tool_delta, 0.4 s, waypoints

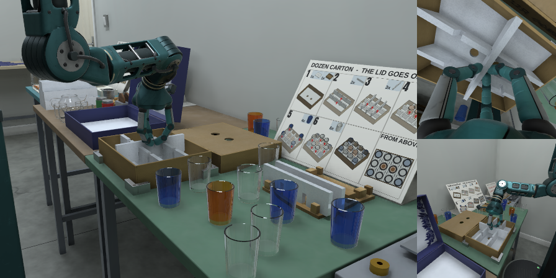R -145 288 972, -3 100 7, 54 8 -84, 8, tips 0 -17 152, 9 5 150, -9 5 150. Base. Camera 363, 0 28 96, 100 0 0

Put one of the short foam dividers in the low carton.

R500501506500500500492t500510496i494497497m506497497 B500500500
